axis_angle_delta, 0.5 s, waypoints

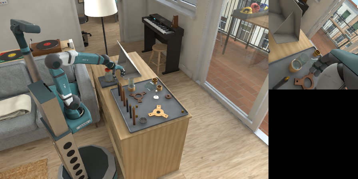R 481 0 238, 0 1 -100, 100 -5 0, 44, tips 15 17 124, 21 76 125, 4 76 125. Base. Camera -251 -1056 1094, 51 60 -62, 74 -67 -4

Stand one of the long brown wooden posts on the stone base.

position: -0.9 -3.6 -7.2; rotation: -0.13 0.08 -0.99 4.5; gripper: 4.2; thumb: 0.0 0.2 0.0; index: -0.1 -0.1 0.0; middle: 0.0 0.0 0.0
base: 0.0 0.0 0.0
